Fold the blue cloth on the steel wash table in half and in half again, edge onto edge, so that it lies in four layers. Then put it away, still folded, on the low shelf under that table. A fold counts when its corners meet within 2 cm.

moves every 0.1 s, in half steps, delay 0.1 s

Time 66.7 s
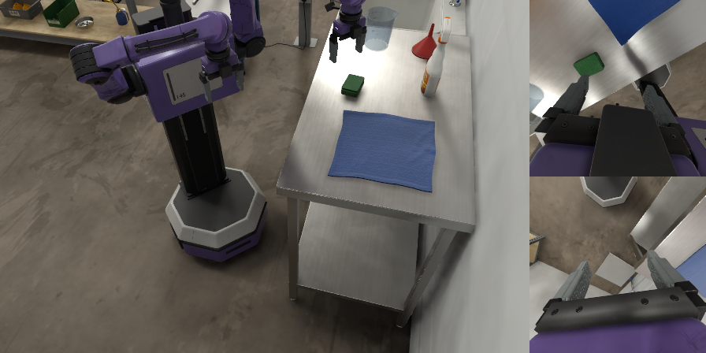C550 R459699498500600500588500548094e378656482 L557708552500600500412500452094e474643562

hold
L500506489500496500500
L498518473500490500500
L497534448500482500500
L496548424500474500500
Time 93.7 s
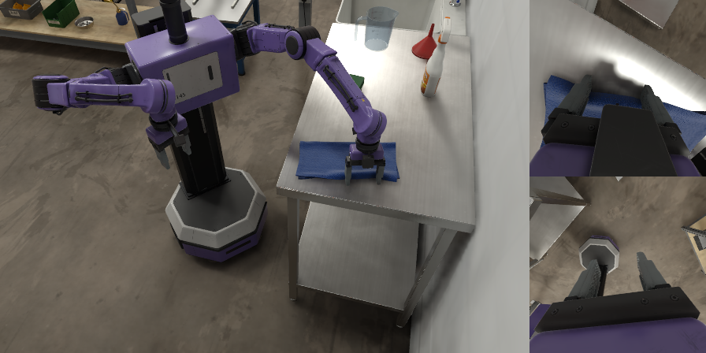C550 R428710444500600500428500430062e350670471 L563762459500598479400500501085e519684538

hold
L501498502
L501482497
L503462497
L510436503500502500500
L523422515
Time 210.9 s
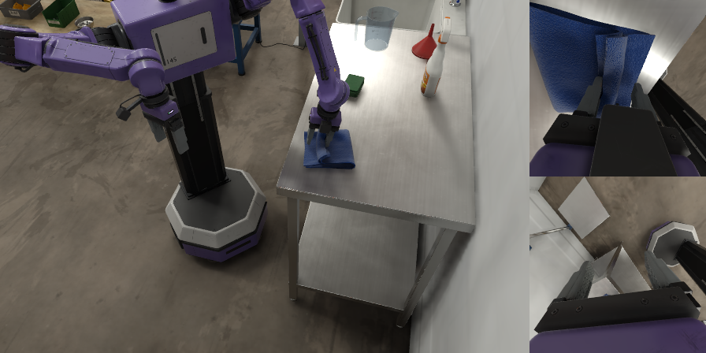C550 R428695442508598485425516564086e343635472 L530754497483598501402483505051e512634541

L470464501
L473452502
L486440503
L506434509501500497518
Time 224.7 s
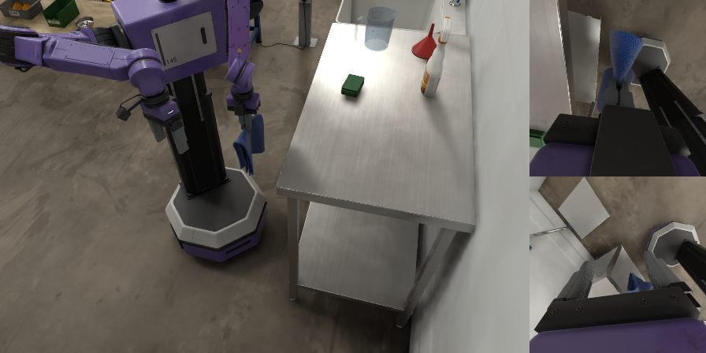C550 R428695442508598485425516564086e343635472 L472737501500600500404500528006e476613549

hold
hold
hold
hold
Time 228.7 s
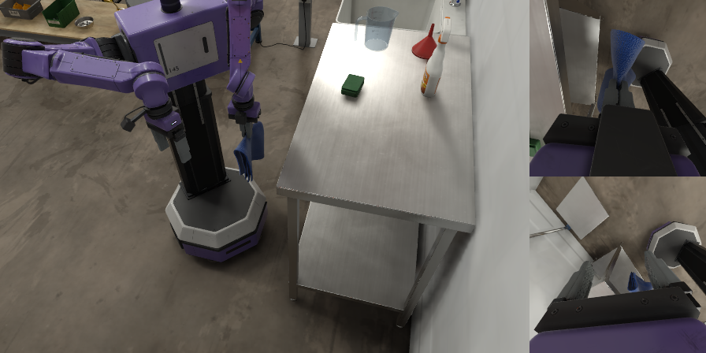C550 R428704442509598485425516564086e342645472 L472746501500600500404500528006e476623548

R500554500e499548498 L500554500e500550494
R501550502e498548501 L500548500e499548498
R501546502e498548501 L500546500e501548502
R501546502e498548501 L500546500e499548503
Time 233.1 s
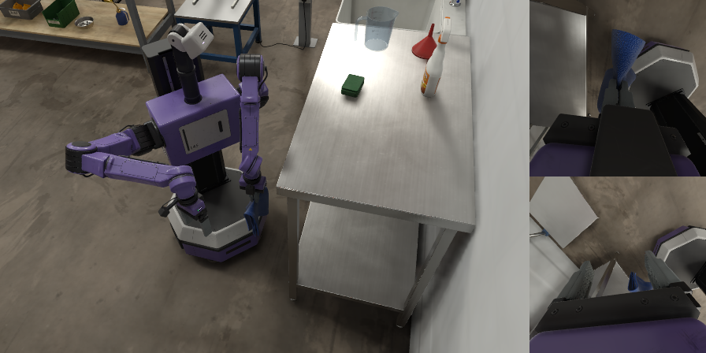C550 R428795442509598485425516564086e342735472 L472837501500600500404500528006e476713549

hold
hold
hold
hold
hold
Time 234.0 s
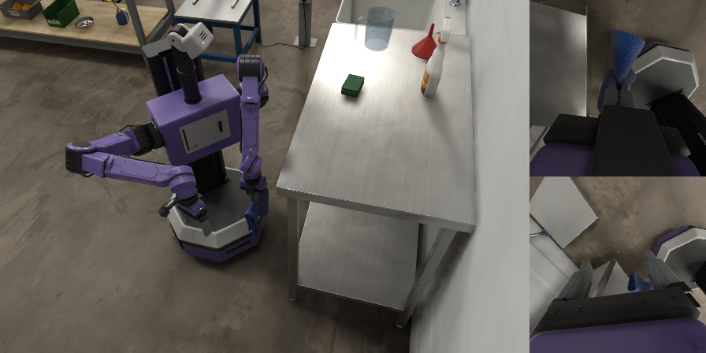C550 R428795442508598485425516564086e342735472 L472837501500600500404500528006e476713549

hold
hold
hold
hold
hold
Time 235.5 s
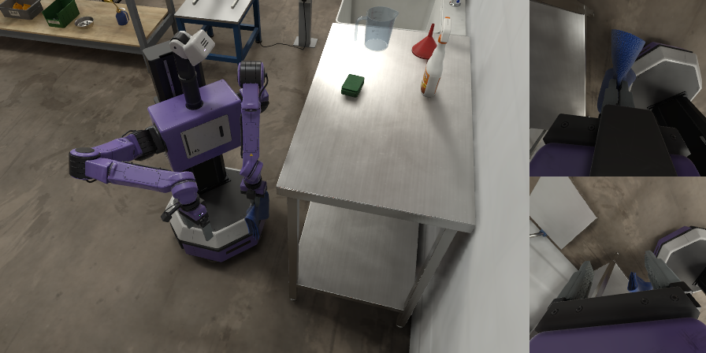C550 R428803442509598485425517564086e342742472 L472846501500600500404500528006e476720548

R500558500e499552498 L500558500e500554494
R500554500e499552498 L500554500e499552496
R500550500e498550501 L500548500e500548500
R500548500e498548501 L500548500e500548500
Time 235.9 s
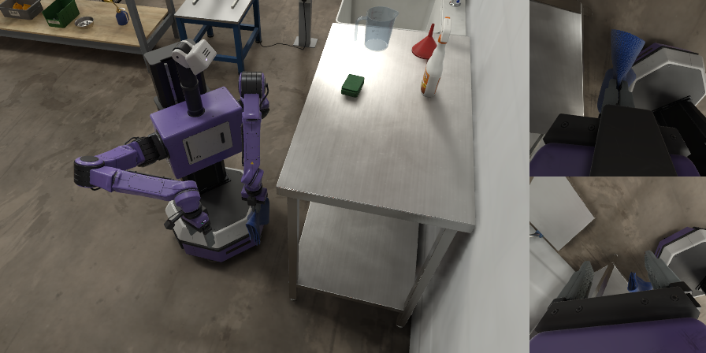C550 R428814442508598485425516564086e342751472 L472856501500600500404500528006e476730547

R500546500e498548501 L500544500e501546502
R500546500e498546501 L500546500e500546500
R501546502e498546501 L500544500e498546501
R500546500e498546501 L500546500e498546501
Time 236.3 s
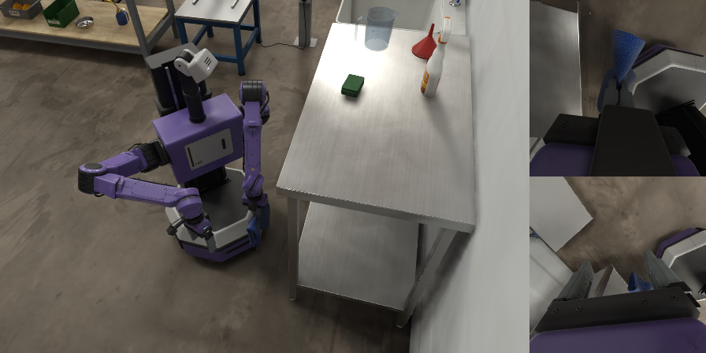C550 R428823442509598485425516564086e342760472 L472865501500600500404500528006e476739547

R500544500e498546501 L500544500e499546503
R500544500e498546501 L500544500e501546502
R500548500e498548501 L500548500e500548500
R500548500e498548501 L500548500e500548500
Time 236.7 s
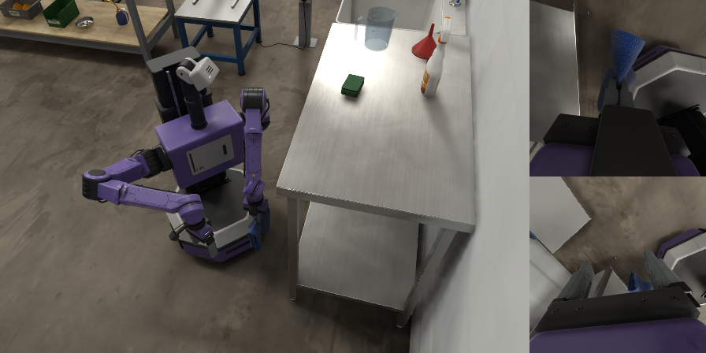C550 R428831442509598485425517564086e342769472 L472873501500600500404500528006e476747547

R500548500e498548501 L500548500e500548500
R501544502e498546501 L500544500e501546502
R501544502e498546501 L500544500e501546502
R500548500e498548501 L500548500e500548500
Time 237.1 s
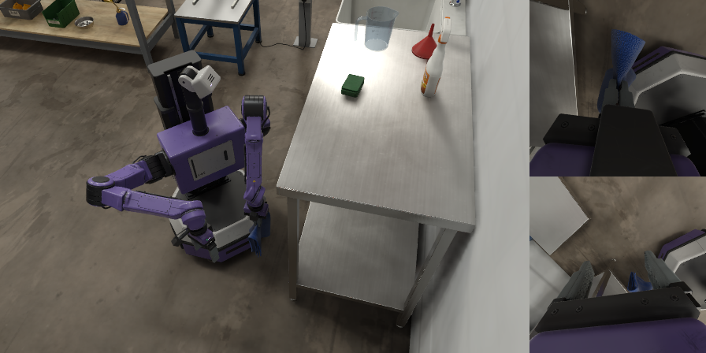C550 R428839442509598485425516564086e342778472 L472881501500600500404500528006e476756547

R500548500e498548501 L500548500e498548501
R500550500e498548501 L500550500e498548501
R500550500e498548501 L500548500e500548500
R500548500e498548501 L501546502e501548502
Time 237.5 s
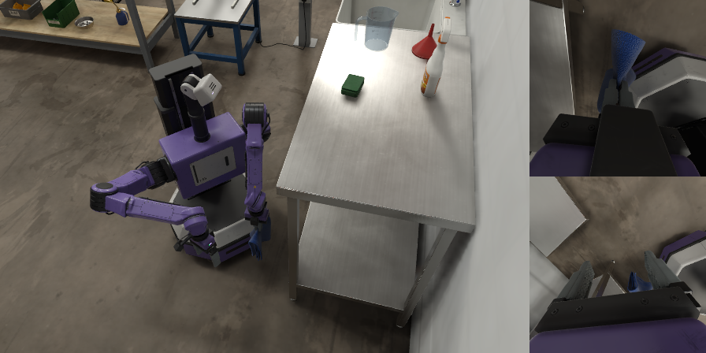C550 R428849442509598485425516564086e342787472 L472891501500600500404500528006e476765547

R500548500e498550501 L500548500e500548500
R500548500e498550501 L500548500e500548500
R500546500e498548501 L500548500e500548500
R500546500e498548501 L500546500e500548500
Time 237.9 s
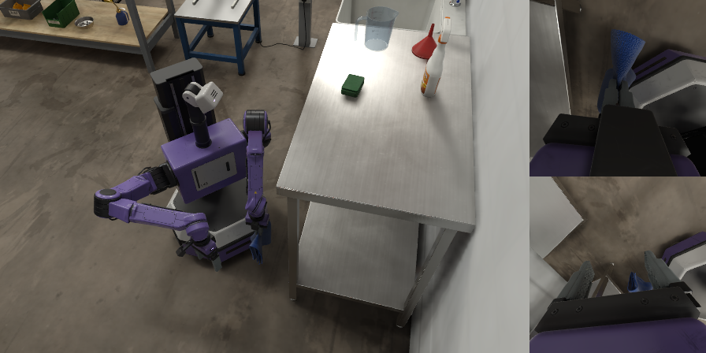C550 R428858442509598485425516564086e342796472 L472900501500600500404500528006e476774547

R500546500e498548501 L500546500e498546501
R500548500e500548500 L500546500e498548501
R500548500e500548500 L500548500e500548500
R500546500e500548500 L500546500e501548502
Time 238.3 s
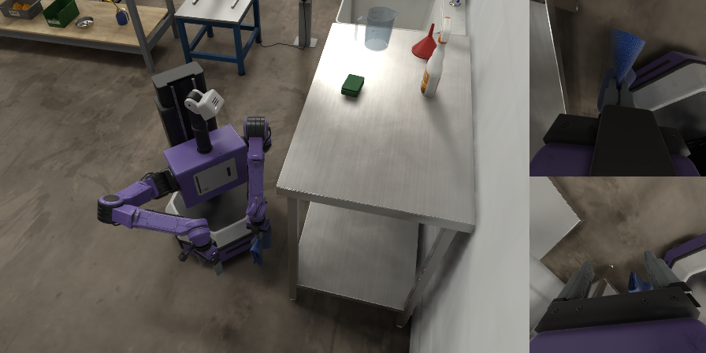C550 R428867442509598485425516564086e342805472 L472909501500600500404500528006e476783547

R500542500e499546503 L500542500e500546504
R500536500e499544503 L500536500e500542511
R500526500e499534503 L500526500e501532508
R500518500e498522501 L500518500e501520504
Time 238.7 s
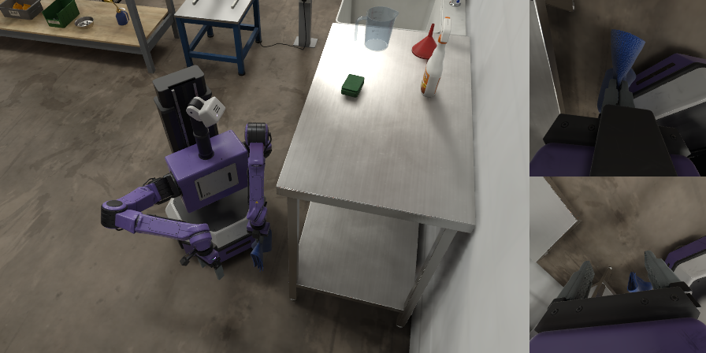C550 R428873442508598485425516564086e342813472 L472916501500600500404500528006e476791548

hold
hold
hold
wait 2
L520500507
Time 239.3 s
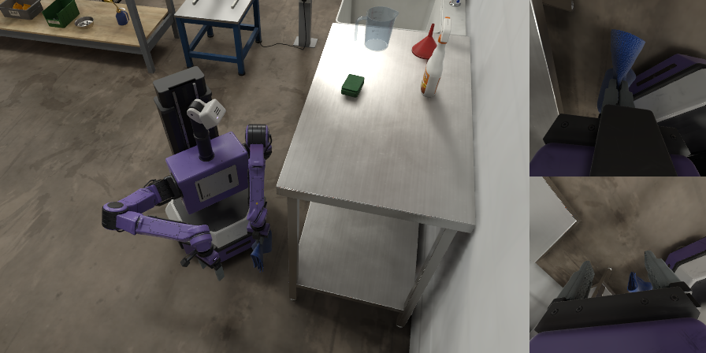C550 R428876442509598485425516564086e342816472 L472918501500600500404500528006e476794549

L543498516
L574496525
L596494531
L614494533
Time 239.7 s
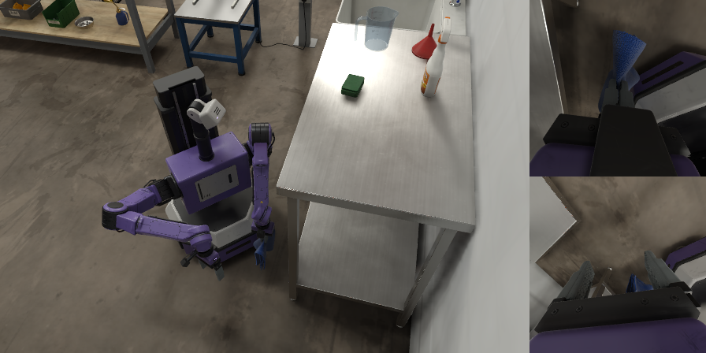C550 R428876442509598485425516564086e342816472 L479918503500600500404500528006e480793550

L619494531
L619498520
L614502505
L610506489
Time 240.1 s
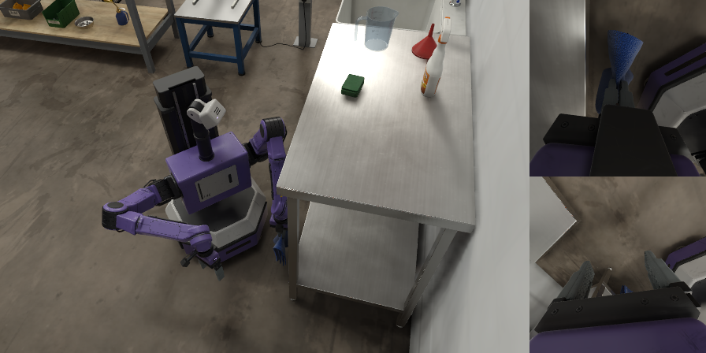C550 R428876442509598485425516564086e342816472 L497917508499600500404500528007e493793556

L605508478
L603512473
L602514471
L600514471
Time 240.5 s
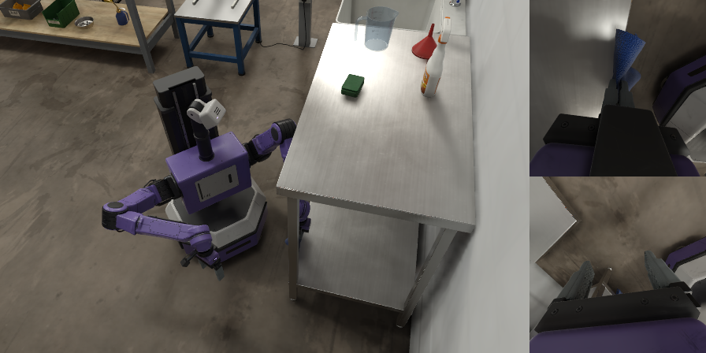C550 R428876442509598485425516564086e342816472 L519918506499600500404499528007e505797556

L594516472501500502500
L582518474503500507500
L575522477504500516500
L569524479505502519500
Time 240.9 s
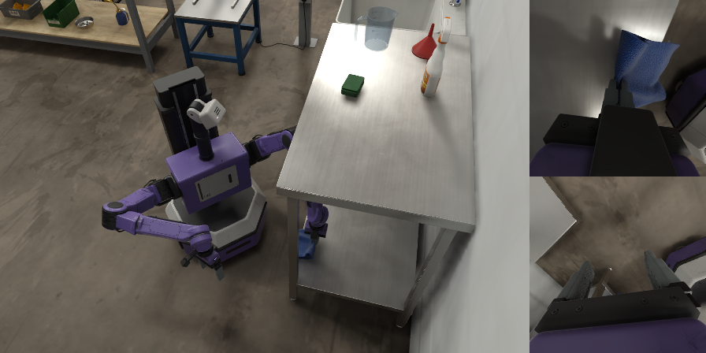C550 R428876442509598485425517564086e342816472 L536921501497600501404497528007e515806554

L567526480506502521500
L566528481506500521500
L566528481506500521500
L566528483506500521500
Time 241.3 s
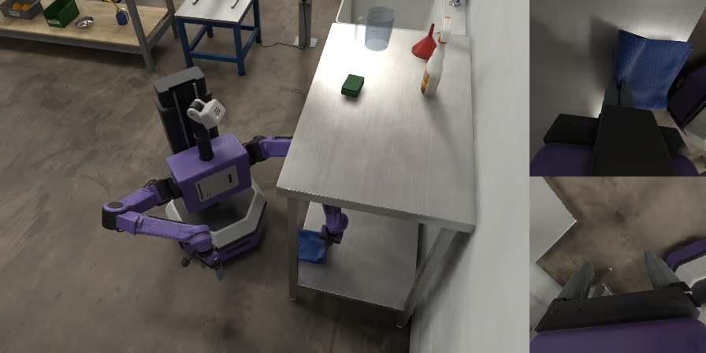C550 R428876442509598485425517564086e342816472 L549926497484599505405483528006e526820552

L566528481505500519500
L558524484503500518500
L546520486501500514500
L528510494501500508500
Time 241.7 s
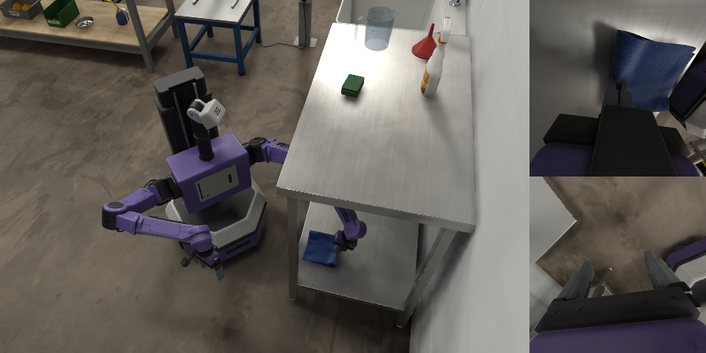C550 R428876442509598485425516564086e342816472 L561931494471595509409470527006e532838547

hold
hold
hold
hold
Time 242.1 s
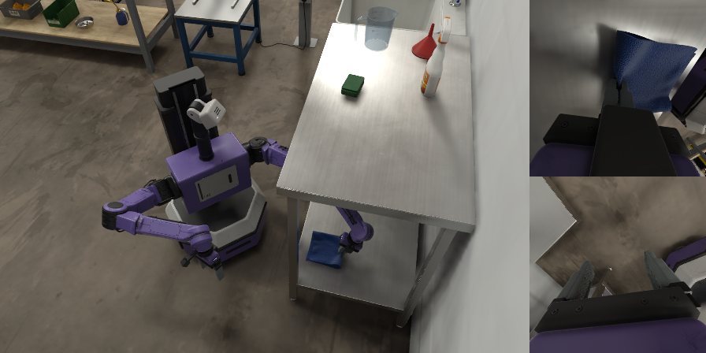C550 R428876442509598485425516564086e342816472 L564932493468594510410466527006e532846545

L500500500501500502500
L500500500501498502540
L500500500501498502540
L500500500500500500540
L500500500500500500520
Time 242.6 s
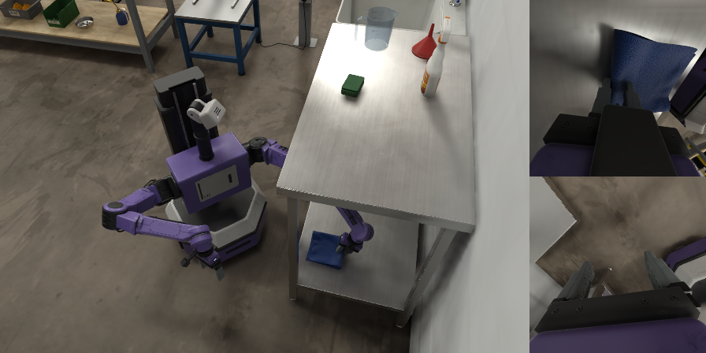C550 R428876442508598485425516564086e342816472 L564932493467594510410466526040e532846545

hold
hold
L500488500
L502470499
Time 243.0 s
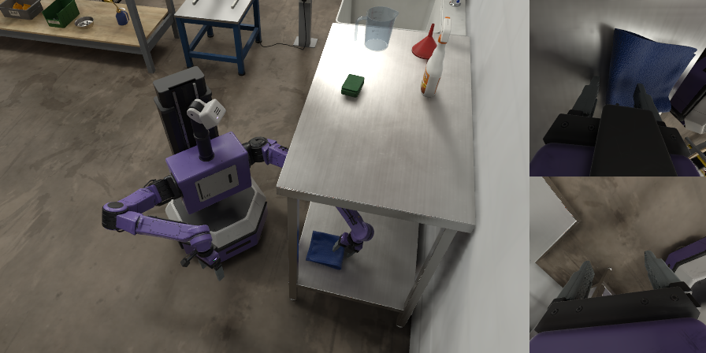C550 R428876442508598485425516564086e342816472 L564932493467594510410466526060e532846545

L502446499
L502426499
L495414504499500498504
L481412512498500494500
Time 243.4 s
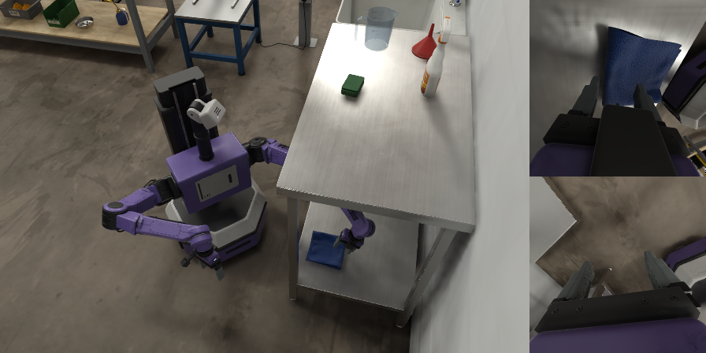C550 R428876442508598485425516564086e342816472 L565922493467594509410466526060e532841547

L457422523497500486512
L430434536494500479500
L413446547494502474509
L403452553494502472500
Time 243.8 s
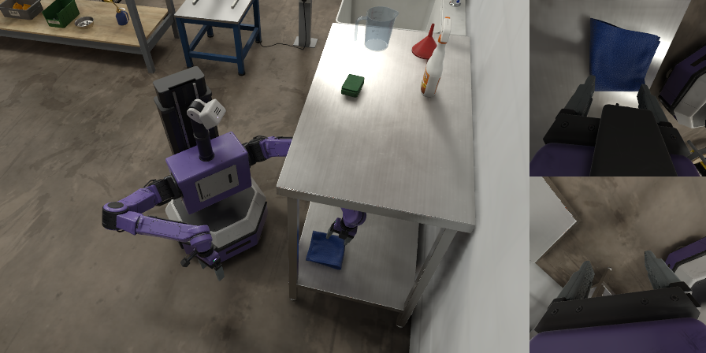C550 R428876442508598485425516564086e342816472 L556908497477597506407476527083e529821555

L405456552494500472508
L409460548492500475500
L424466543494500479503
L444474533496500484500
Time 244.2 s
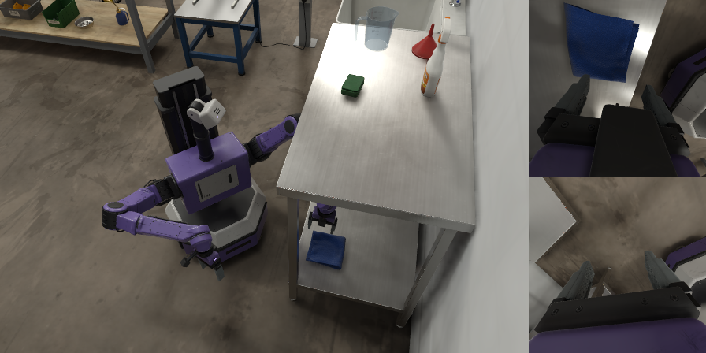C550 R428876442508598485425516564086e343816472 L539900506494600501404494528094e517800568

L465484520498500490500
L482494509
hold
L498500501
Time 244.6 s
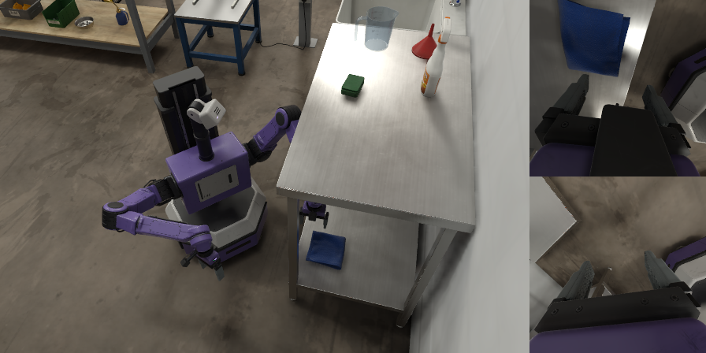C550 R428876442508598485425516564086e342816472 L533898510501600500404501528094e508793573

hold
hold
L499506496500490500500
L498514494502478499500
L498524490502464499500
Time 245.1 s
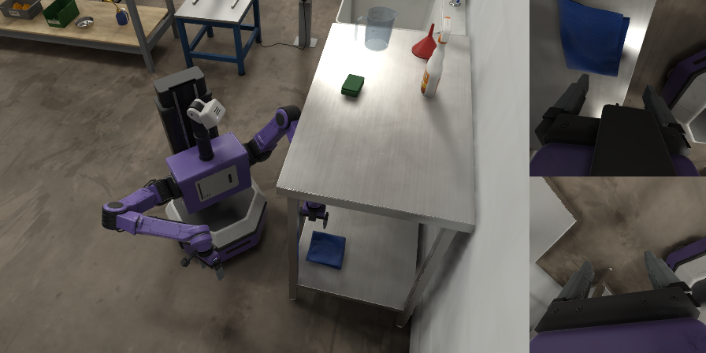C550 R428876442508598485425516564086e342816472 L533898510500600500404500526094e508793573

L497530488501456497497
L496534484499450498500
L494534485499450498500
L494534485501450497500
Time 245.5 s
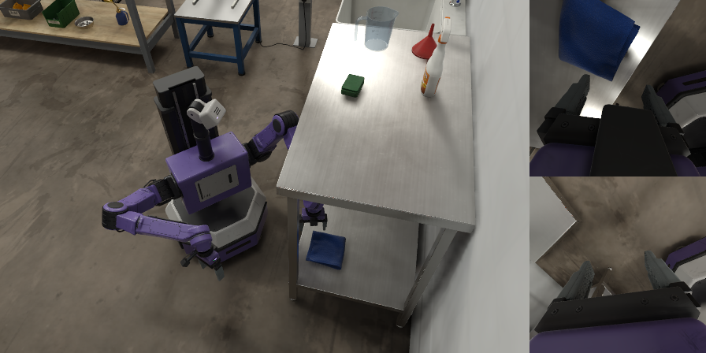C550 R428876442508598485425516564086e342816472 L532903507501600501400501500091e505793565

L495534487501448497497
L496534484501448497500
L497534486499448498500
L495536487501448497500
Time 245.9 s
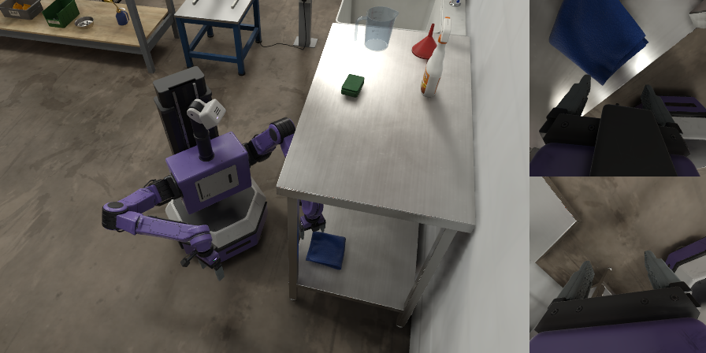C550 R428876442508598485425516564086e342816472 L531910504502600503407503464088e501796556

L495534487501448497497
L494534485501450497500
L494534485499450498500
L494536485499448498500
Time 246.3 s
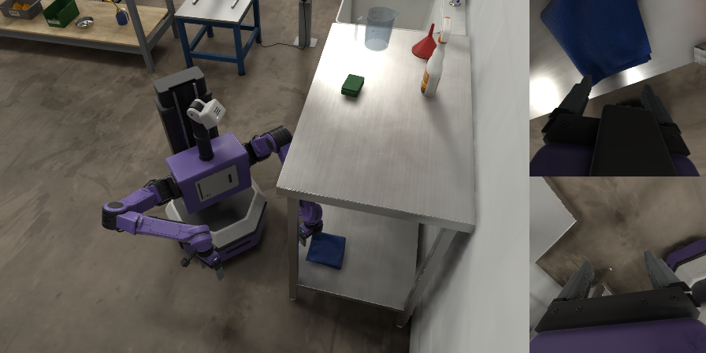C550 R428876442508598485425516564086e342816472 L530917502502600504424505435085e498799548

L496534484499448498500
L497534486501450497500
L495532487501452497497
L496526489501462497500
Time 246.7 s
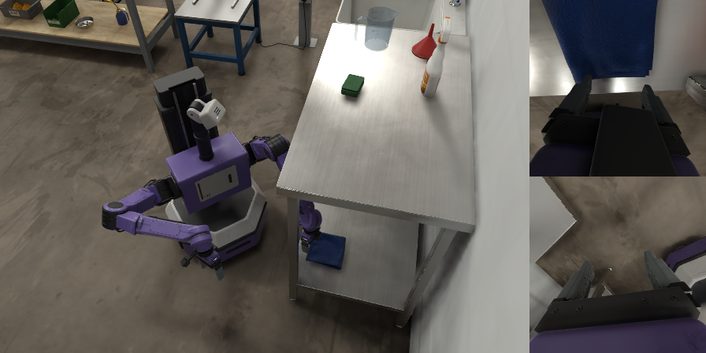C550 R428876442508598485425516564086e342816472 L529923499502600505449506414085e495804541

L497518493499472498500
L499510496499484498500
hold
hold
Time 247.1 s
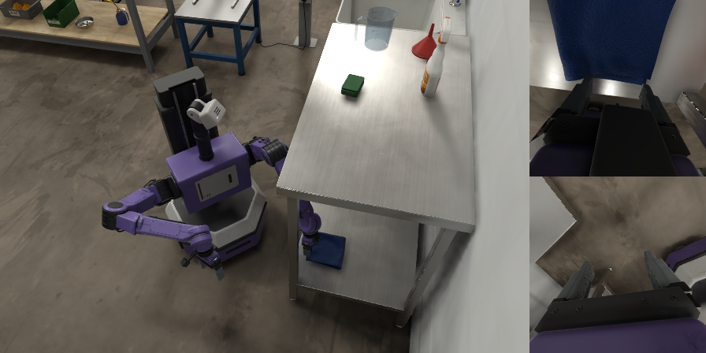C550 R428876442508598485425516564086e342816472 L529926498502600506464506407082e493807537

L500500500
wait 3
L499510503500504500500
L498518507500508500497
L497524510500508500500
L498522507500508500500
